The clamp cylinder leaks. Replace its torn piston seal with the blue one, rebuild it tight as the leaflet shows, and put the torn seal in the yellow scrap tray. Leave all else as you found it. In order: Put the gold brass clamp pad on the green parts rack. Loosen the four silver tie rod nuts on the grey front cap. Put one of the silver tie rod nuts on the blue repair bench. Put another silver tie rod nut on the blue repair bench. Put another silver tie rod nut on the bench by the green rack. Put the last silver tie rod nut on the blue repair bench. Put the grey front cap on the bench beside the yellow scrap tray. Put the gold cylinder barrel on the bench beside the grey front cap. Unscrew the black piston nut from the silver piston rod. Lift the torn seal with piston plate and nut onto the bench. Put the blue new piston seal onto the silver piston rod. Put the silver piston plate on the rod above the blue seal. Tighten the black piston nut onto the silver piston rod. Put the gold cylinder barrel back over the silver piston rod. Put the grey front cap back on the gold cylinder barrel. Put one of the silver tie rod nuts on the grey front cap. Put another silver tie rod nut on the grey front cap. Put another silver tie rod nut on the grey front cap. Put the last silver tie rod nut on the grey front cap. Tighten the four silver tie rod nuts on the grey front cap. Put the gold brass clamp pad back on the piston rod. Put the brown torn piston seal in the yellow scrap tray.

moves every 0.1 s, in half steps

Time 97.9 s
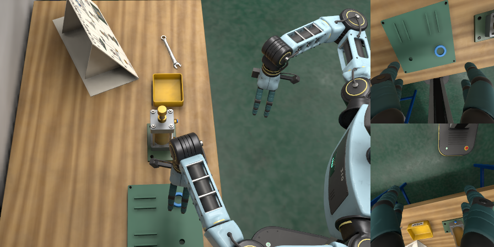C557 R578817481500600500480500402112t519434631i519566631m481566631r481434631e642776520 L512815398500600500520500598112t519566631i519434631m481434631r481566631e548771330

R502498496 L502498496
B502497501
B506490505
L500500500 B511480511
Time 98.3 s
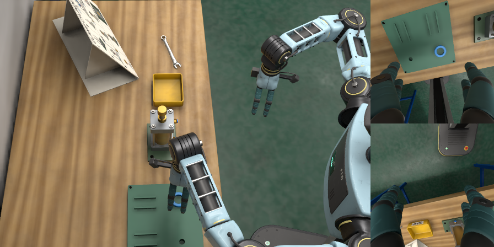C557 R576817482500600500481500402112t519434631i519566631m481566631r481434631e641776522 L512815398500600500519500598112t519566631i519434631m481434631r481566631e547770331

R499502505 B517469517
B523460522
B528452526
B531447529
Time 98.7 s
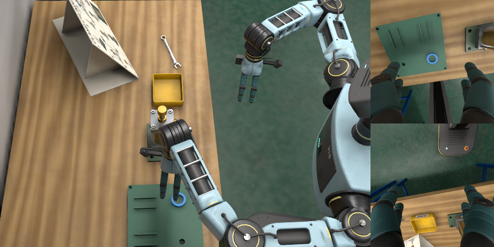C557 R564817497500600500488500401112t519434631i519566631m481566631r481434631e627777538 L504815409500600500512500599112t519566631i519434631m481434631r481566631e545771343

B534443531
L504498498 B536440532
B536439533
R502500499 B535441532
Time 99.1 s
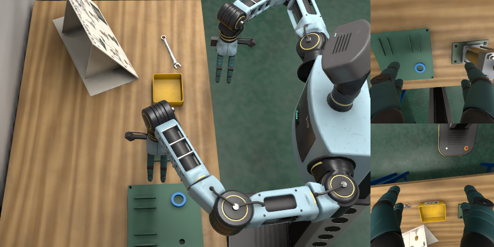C557 R544817516500600500497500400112t519434631i519566631m481566631r481434631e604776562 L493815423500600500503500600112t519566631i519434631m481434631r481566631e540771360

B532445530
B529450527
B525457524
B520465519
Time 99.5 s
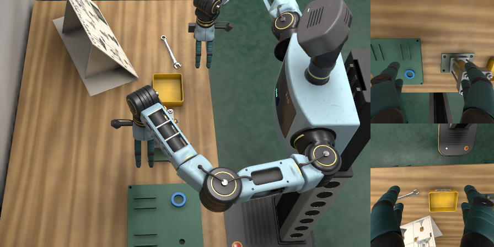C557 R527817530500600500504500400112t519434631i519566631m481566631r481434631e582776581 L484815433500600500496500600112t519566631i519434631m481434631r481566631e535771374

B515474514
B509485508
hold
hold
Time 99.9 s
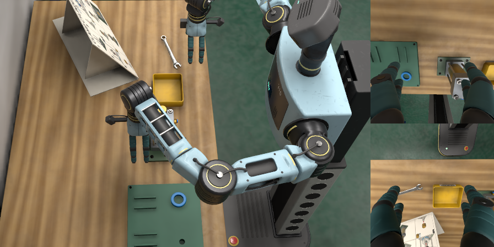C557 R522817533500600500506500400112t519434631i519566631m481566631r481434631e574776587 L481815436500600500494500600112t519566631i519434631m481434631r481566631e533771379

hold
hold
hold
hold
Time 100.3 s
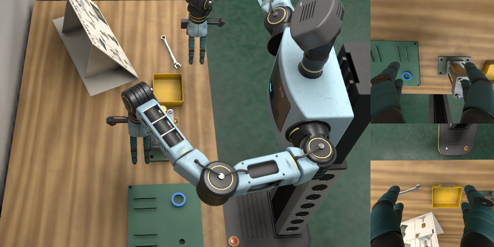C557 R523817533500600500506500400112t519434631i519566631m481566631r481434631e575776587 L481815435500600500494500600112t519566631i519434631m481434631r481566631e532771379

hold
hold
hold
hold
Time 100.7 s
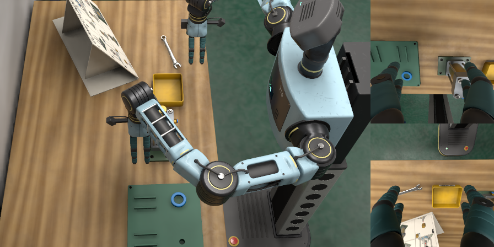C557 R523817533500600500506500400112t519434631i519566631m481566631r481434631e575776587 L481815435500600500494500600112t519566631i519434631m481434631r481566631e532771379

hold
E501500
E514503
E542510
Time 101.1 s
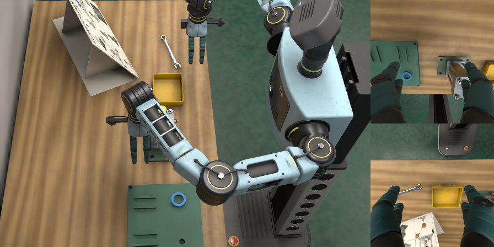C557 R523817533500600500506500400112t519434631i519566631m481566631r481434631e575776587 L481815435500600500494500600112t519566631i519434631m481434631r481566631e532771379

E574517
E596522
E597522
E575517
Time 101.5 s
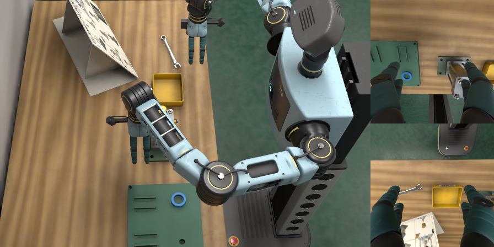C557 R523817533500600500506500400112t519434631i519566631m481566631r481434631e575776587 L481815435500600500494500600112t519566631i519434631m481434631r481566631e532771379

hold
hold
hold
hold
hold
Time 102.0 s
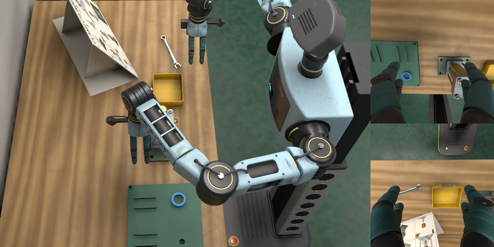C557 R523817533500600500506500400112t519434631i519566631m481566631r481434631e575776587 L481815435500600500494500600112t519566631i519434631m481434631r481566631e532771379

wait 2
L507486504500514500500t500488500i500512500m500512500r500488500
L512472513500530500500
L519452524500554500500t500489500i500511500m500511500r500489500
L527440536500572500500t500489499i500510499m500510499r500489499
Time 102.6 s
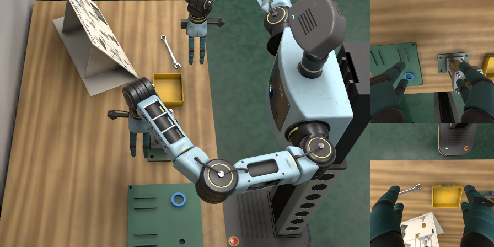C557 R523817533500600500506500400112t519434631i519566631m481566631r481434631e575776587 L482811437500600500508500600093t519554631i519445631m481445631r481555631e532769380

L533442546500592500500t500489500i500511500m500511500r500489500
L536452552500606500500t500489500i500511500m500511500r500489500
L538474555500614500500t500488500i500512500m500512500r500488500
L538490555500616500500t500488500i500511500m500511500r500489500
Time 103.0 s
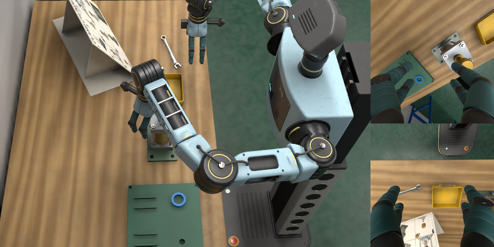C557 R523817533500600500506500400112t519434631i519566631m481566631r481434631e575776587 L488803446500600499562501579066t519540631i519458631m481458631r481542631e531765385

L536504552502608500500t500489500i500511500m500511500r500489500
L535510548502600498500t500495500i500510500m500510500r500494500
L529512539502584498500t500497500i500505500m500505500r500495500
L524510532500568500500r500498500
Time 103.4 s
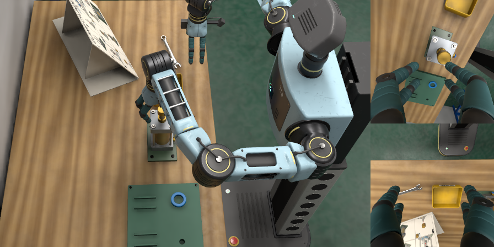C557 R523817533500600500506500400112t519434631i519566631m481566631r481434631e574776587 L493804454500600500596500529045t519530631i519469631m481469631r481533631e530766389

L518508520500548500500t500493499i500507499m500507499r500491499
L514506513500530500500t500499500i500501500m500501500r500499500
L507504506500516500500i500501500m500501500r500499500
hold
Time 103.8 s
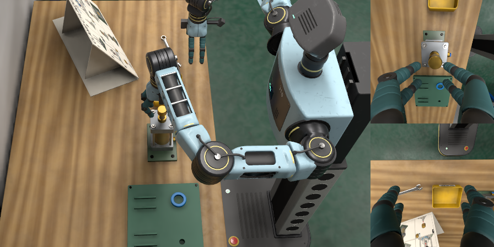C557 R523817533500600500506500400112t519434631i519566631m481566631r481434631e574776587 L495805458500600500600500507040t519528631i519472631m481472631r481529631e530767391

hold
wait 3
L505498497
L505496495
hold
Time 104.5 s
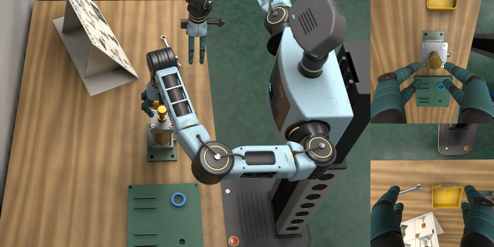C557 R523817533500600500506500400112t519434631i519566631m481566631r481434631e574776587 L495805458500600500600500506041t519529631i519471631m481471631r481529631e530767391

hold
hold
L505510497t500495500i500505500m500505500r500495500
L507520495
L509534494t500495500i500505500m500505500r500495500
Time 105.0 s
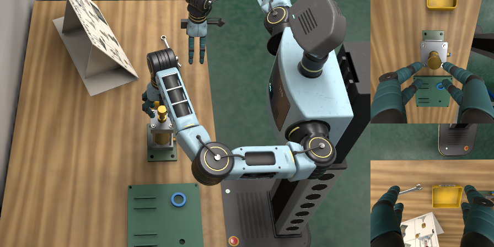C557 R523817533500600500506500400112t519434631i519566631m481566631r481434631e574776587 L496806458500600500600500506036t519526631i519474631m481474631r481527631e530767391

L509538494t500495500i500505500m500505500r500495500
L507534493t500495500i500505500m500505500r500495500
L505524495t500499500i500505500m500505500r500495500
Li500501500m500505500r500495500
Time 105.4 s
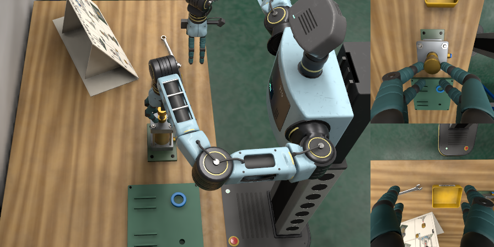C557 R523817533500600500506500400112t519434631i519566631m481566631r481434631e574776587 L497812457500600500600500506027t519521631i519478632m481480631r481520631e530770389

L502504498500498500500m500505500r500495500
Lm500505500r500495500
L504500499500500500500m500505500r500495500
Lm500505500r500495500
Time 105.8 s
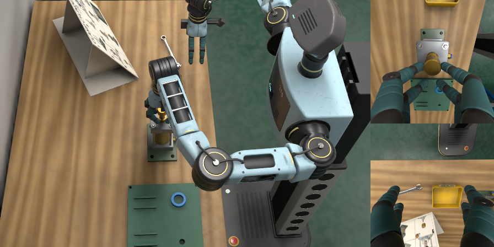C557 R523817533500600500506500400112t519434631i519566631m481566631r481434631e575776587 L497813457500600500600500507028t519522631i519478632m481486631r481515631e530771389

Lm500505500r500495500
Lm500505500r500495500
Lm500505500r500495500
Lm500505500r500495500
